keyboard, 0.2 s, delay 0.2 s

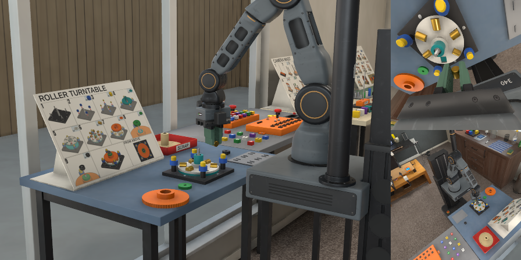R 56 385 1606, 1 100 1, 84 -2 54, 17. Base. Camera 496, 0 22 98, 100 0 0

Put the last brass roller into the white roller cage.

> a4 f24 s6 e1 x17
